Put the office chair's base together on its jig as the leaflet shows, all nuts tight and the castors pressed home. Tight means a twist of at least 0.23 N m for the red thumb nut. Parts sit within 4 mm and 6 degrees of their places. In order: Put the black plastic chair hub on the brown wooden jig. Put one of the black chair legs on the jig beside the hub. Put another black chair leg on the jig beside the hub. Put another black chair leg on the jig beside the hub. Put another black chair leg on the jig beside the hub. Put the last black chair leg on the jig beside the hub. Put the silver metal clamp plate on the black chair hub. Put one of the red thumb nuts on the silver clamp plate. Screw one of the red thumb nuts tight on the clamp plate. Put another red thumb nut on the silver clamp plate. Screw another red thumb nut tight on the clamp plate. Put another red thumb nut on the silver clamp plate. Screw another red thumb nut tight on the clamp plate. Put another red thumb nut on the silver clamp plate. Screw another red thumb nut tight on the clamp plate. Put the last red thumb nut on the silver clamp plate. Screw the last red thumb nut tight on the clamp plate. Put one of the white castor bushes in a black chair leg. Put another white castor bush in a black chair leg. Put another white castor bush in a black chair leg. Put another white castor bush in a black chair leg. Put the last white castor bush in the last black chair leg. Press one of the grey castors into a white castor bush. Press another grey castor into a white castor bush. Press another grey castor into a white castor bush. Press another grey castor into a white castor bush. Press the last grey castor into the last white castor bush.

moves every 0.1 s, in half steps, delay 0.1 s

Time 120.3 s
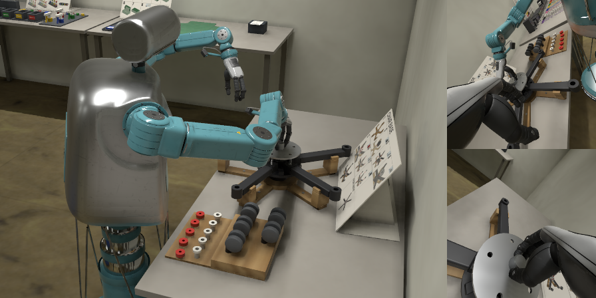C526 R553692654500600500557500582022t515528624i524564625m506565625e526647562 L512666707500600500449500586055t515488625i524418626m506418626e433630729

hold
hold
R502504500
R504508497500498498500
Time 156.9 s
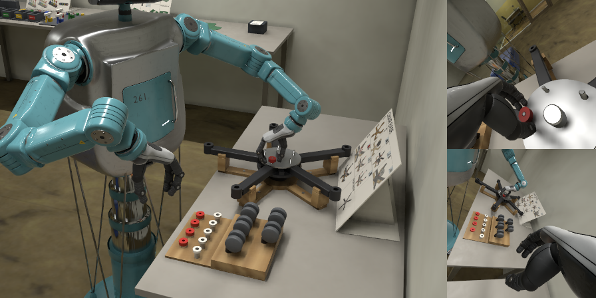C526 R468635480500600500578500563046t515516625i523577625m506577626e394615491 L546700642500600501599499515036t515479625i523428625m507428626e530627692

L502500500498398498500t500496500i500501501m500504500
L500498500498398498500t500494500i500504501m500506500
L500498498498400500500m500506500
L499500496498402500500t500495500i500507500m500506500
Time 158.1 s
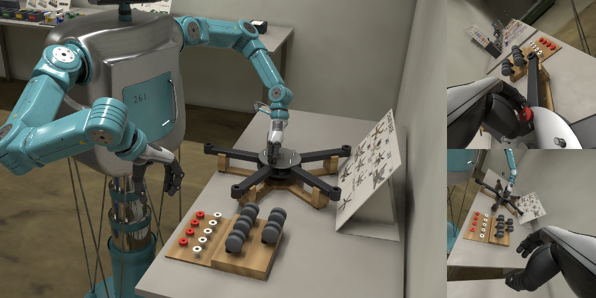C526 R468635480500600500578500563046t515516625i523577625m506577626e394615491 L546700641501600501515499599019t514474624i524439626m507440626e519613714

L496500499500614502500
L494500501500616500500i498509497
L494500501500614500500
L496500503502614500500e534526422
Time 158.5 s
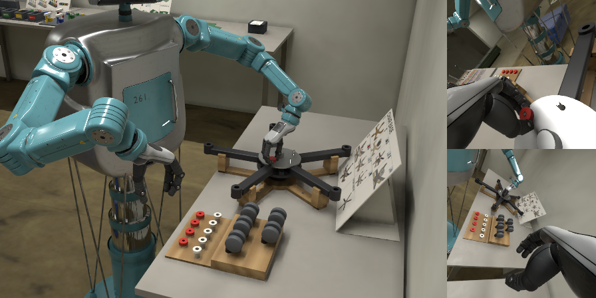C526 R468635480500600500578500563046t515516625i523577625m506577626e394616491 L546700641500600499581500559018t514473625i524439626m506441625e525624702

L498500502502616500500
L501500504502616500500
L503500504502614500500
L503500504502614498500e518496458
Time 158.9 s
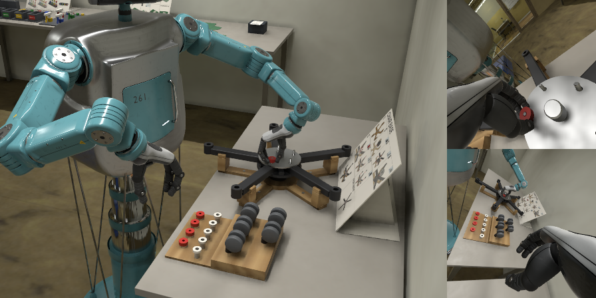C526 R468635480500600500578500563046t515516625i523577625m506577626e394615491 L545700642500600499598500480018t514473625i524439626m506441625e531629687

L504500501502610498500t501486496i499507498m500505498e524474467
L504500501502576500500t501494499i500503499m500502499
L504500501502532500500t500501500i500501500m500501500e510484490
Lt500502500i500499500m500499500
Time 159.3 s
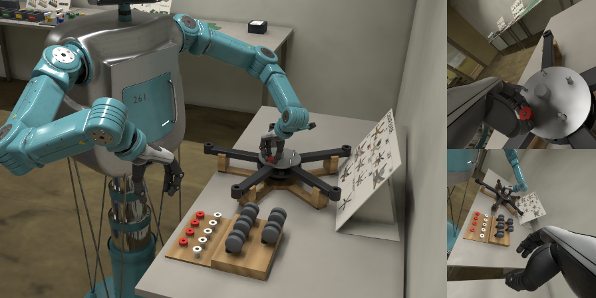C526 R468635480500600500578500563046t515516625i523577625m506577626e394616491 L546700642500600500560500420019t514473624i524438626m506440625e535626680

Lt500502500i500499500m500499500
Lt500502500i500498500m500498500
Lt501504500i499495500m500495500
Lt501507500i500491499m500488499
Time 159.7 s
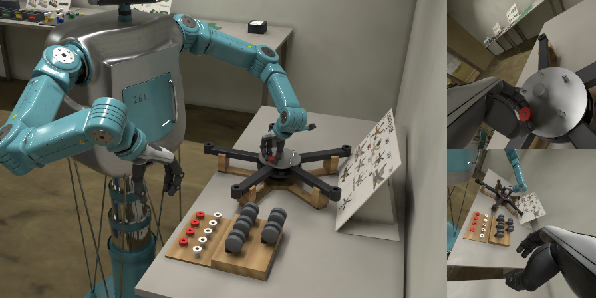C526 R468635480500600500578500563046t515516625i523577625m506577626e394616491 L546700643500600500557500418023t514475625i524436626m506438626e536625680

Lt501504500m500489499
Lt501500500m500494500
Li500499500
Lm500501500
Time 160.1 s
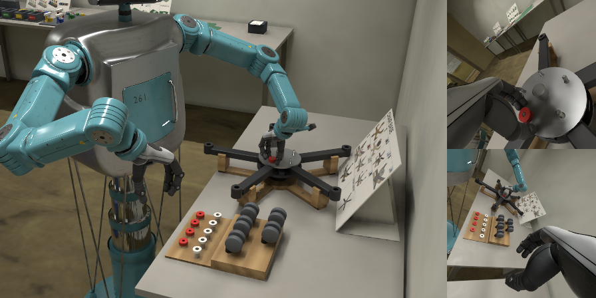C526 R468635480500600500578500563046t515516625i523577625m506577626e394616491 L546700643500600500558500418037t515479625i524427625m506427625e536625680

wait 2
L500500500500456500500
L500500498498410500500
L502500498498388500500
L500500500500386500500
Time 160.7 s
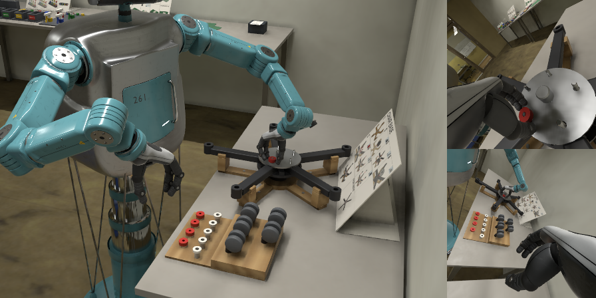C526 R468635480500600500578500563046t515516625i523577625m506577626e394616491 L546700642500600500580500440036t515479625i524428625m506428625e535626682

L500500500500386500500
L500500500498388500500e478482565
L500500500498388500500
L500500500498386500500t500497500i500502500m500502500
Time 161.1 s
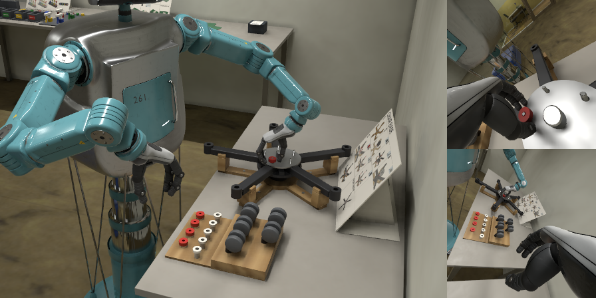C526 R468635480500600500578500563046t515516625i523577625m506577626e394616491 L546700642500600500598500519036t515479625i524428625m506428625e531624693

L500498500498386500500t500494500i500505500m500505500
L500498498498388500500
L500498498500392500500t500495500i500505500m500505500
L502500498500398498500t500495500i500505500m500505500
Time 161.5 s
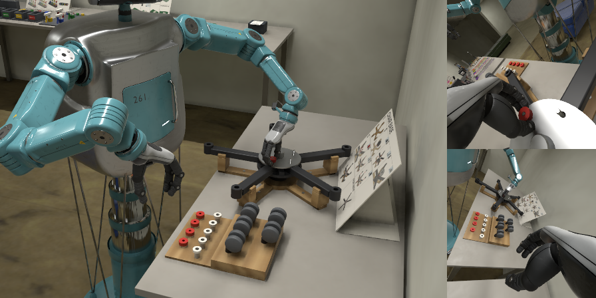C526 R468635480500600500578500563046t515516625i523577625m506577626e394616491 L546700642500600500553500585028t515474625i524432625m506432625e524617708

L499500496498430498500t500500499i500505500m500505500
Lt500501500i500505500m500505500
L495500497498494500500i500499500m500505500
L498500498500502500500i500498500m500505500
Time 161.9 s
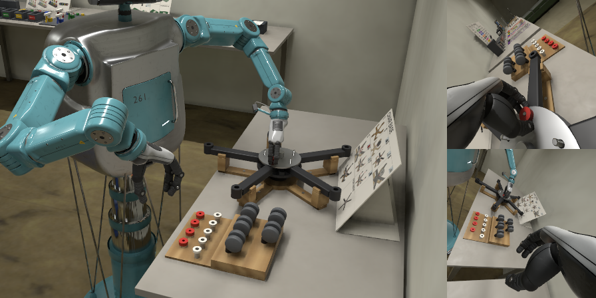C526 R468635480500600500578500563046t515516625i523577625m506577626e394616491 L547700642500600500504500600022t514475625i524437626m506437625e520610714

L496500501500536500500m500502500
L496500501500578500500t502492498i500504499m500501499e521530470
L496502499500604500500t502486497i499508499m500504498
L498500498500612500500t501483496i499509498m500507497
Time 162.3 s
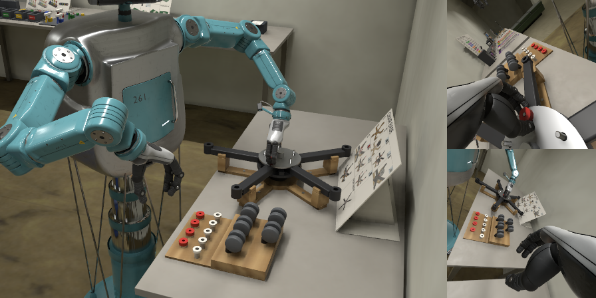C526 R468635480500600500578500563046t515516625i523577625m506577626e394616491 L546700642500600500530500595022t515474625i524436625m506439626e522613712

L496500501500614500500
L496500501500614500500
L498500502502614500500e534526424
L498500502502614500500
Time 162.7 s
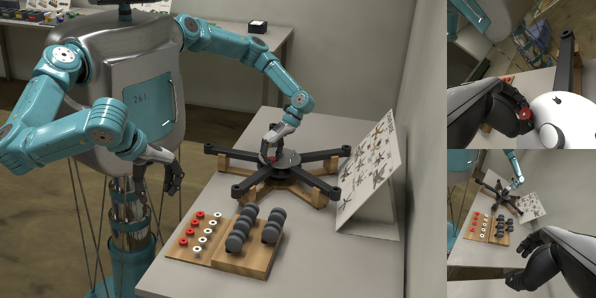C526 R468635480500600500578500563046t515516625i523577625m506577626e394615491 L545700642500600499590501543019t515473625i524438625m506440625e528623698

L500500502502614498500
L501500504502614498500
L503500504502614498500
L503500504502612498500t500486496i499506498m500505497e514496465
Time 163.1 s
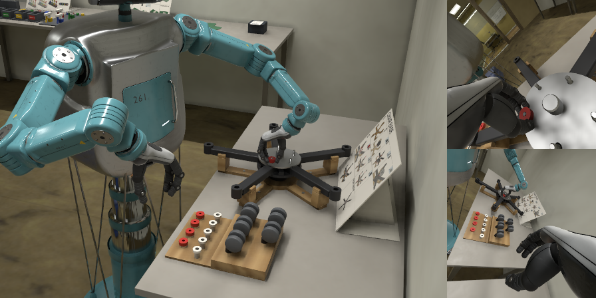C526 R468635480500600500578500563046t515516625i523577625m506577626e394616491 L545700642500600499593500462019t515473625i524438625m506440625e533626685

L502500502502580498500t500494499i499503499m500502499
L502500502502536500500t501500500i500499500m500501500
Lt501501500m500499500
Lt501502500i500498500m500499500
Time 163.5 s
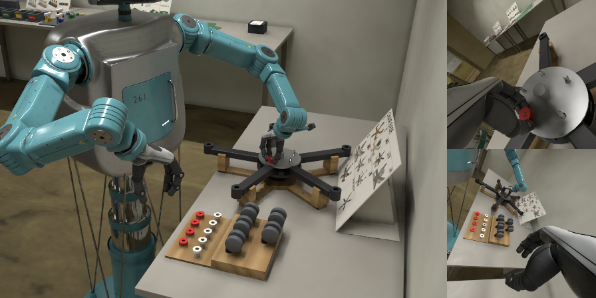C526 R468635480500600500578500563046t515516625i523577625m506577626e394615491 L545700643500600500557500418020t514474625i524437625m506439625e535625680

Lt500502500i500498500m500498500
Lt500504500i500496500m500496500
Lt501506500i500492500m500488500
Lt501504500
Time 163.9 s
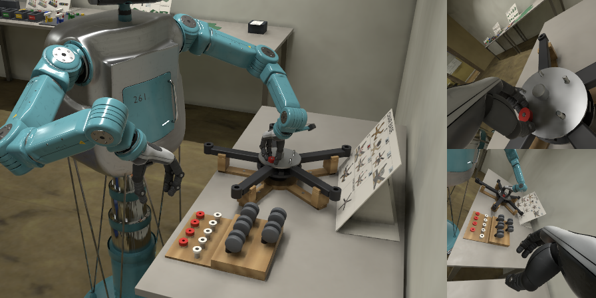C526 R468635480500600500578500563046t515516625i523577625m506577626e394616491 L546700643500600500557500418028t514478625i524434626m506436625e535625680

Lt501501500m500494500
Lt500499500
hold
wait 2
L500500498500454498500
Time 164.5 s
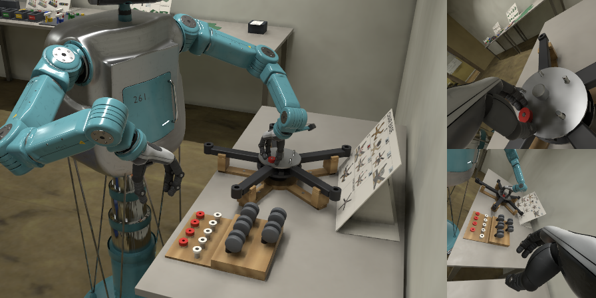C526 R468635480500600500578500563046t515516625i523577625m506577626e394616491 L546700643500600500557500418037t515479625i524428626m506427626e535625680

L499500496500408498500
L500500498498388500500
L500500500498388500500
L500500500498388500500
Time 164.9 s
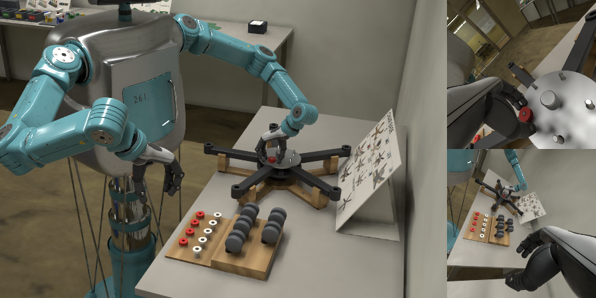C526 R468635480500600500578500563046t515516625i523577625m506577626e394616491 L546700642501600500591499458037t515479625i524428626m506427626e534626684

L500500500500388500500e478480565
L500500500498386500500
L500500500498386500500t500495500i500503500m500503500
L500500500498388500500t500493500i500506500m500505500
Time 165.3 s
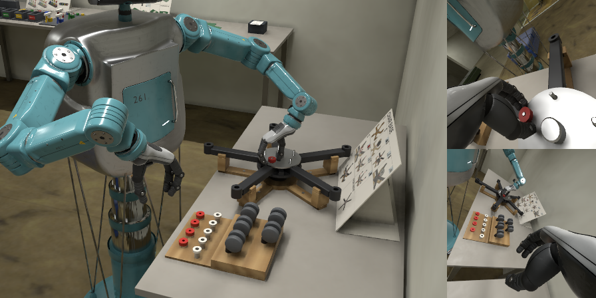C526 R468635480500600500578500563046t515516625i523577625m506577626e394616491 L546700642501600500588499548037t515479625i524428626m506427626e529623697

L502500500498388500500t500493500m500505500
L502500498498392500500t500494500i500506500m500506500
L499500496498398500500t500500499i500506500m500506500
L497498494498430498500i500506500m500506500
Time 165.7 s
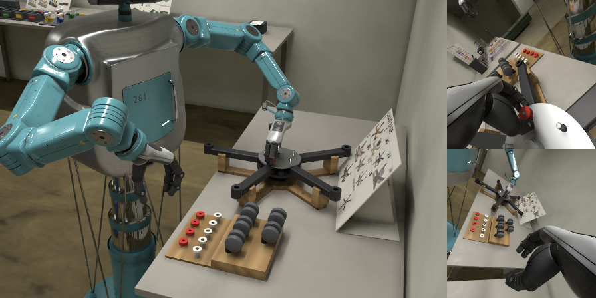C526 R468635480500600500578500563046t515516625i523577625m506577626e394616491 L546700642500600501535499594024t515473625i524434626m506433626e522614711

Li499500500m500506500
L497500496498496500500m500506500
L498500498498504500500m500506500
L498500500500534500500t501497499i500503499m500501499
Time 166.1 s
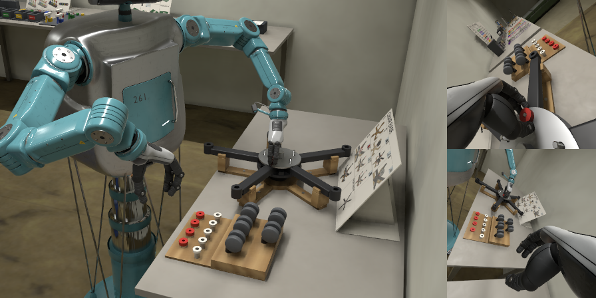C526 R468635480500600500578500563046t515516625i523577625m506577626e394616491 L546700641500600500505500600023t514476624i523436626m506441626e520610715

L498500500502574500500t502490499i500506499m500502498e521530470
L498502498500602500500t502485497i499508498m500505497
L498500498500614500500t501484497i499507498m500507497
L498500500500618500500t500484496i499508498m500507497
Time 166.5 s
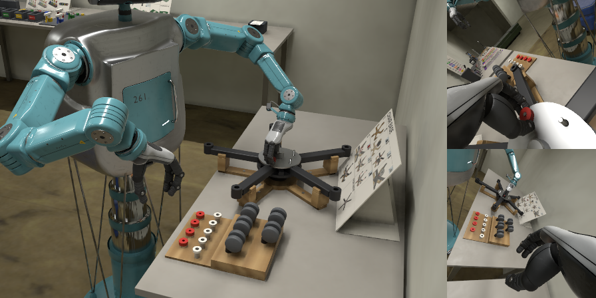C526 R468635480500600500578500563046t515516625i523577625m506577626e394615491 L546700641500600499557500582019t515474624i524439625m506442625e523616709

L498500500502620500500
L498500502502620500500e536526420
L501502504502620498500
L503502504502620498500
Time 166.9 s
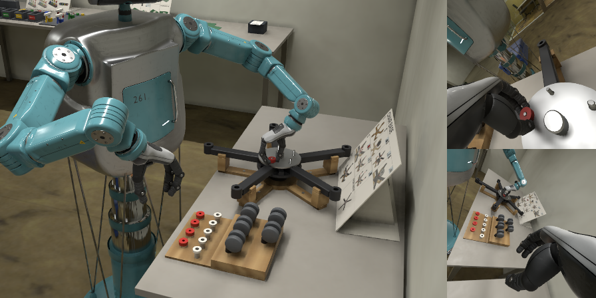C526 R468635480500600500578500563046t515516625i523577625m506577626e394616491 L545700642500600499600500510018t515474624i524439626m507441625e530624693

L503502504502620498500
L505502503502620498500
L506502501502620498500e516488466
L506502501502594498500t500493499i499504499m500504499e516478479
